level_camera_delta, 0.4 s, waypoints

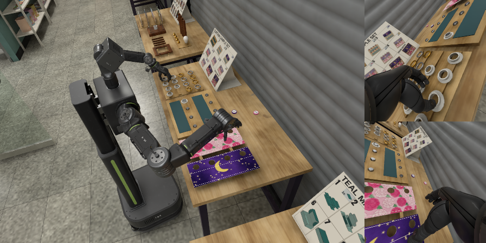R 114 867 785, 0 100 0, 52 0 85, 81, tips 13 -10 103, 18 89 104, 3 89 105, -11 90 102, -24 88 86. L -258 1024 1495, 0 100 0, -98 0 19, 36, tips 13 -15 104, 20 -63 105, 5 -64 105, -8 -34 56, -17 -33 50. Base. Camera 1065, -9 70 71, 99 13 0

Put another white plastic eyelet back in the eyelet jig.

R500500500 L494527508501499501500t500500500i500501500m500500500r500500499l500500500
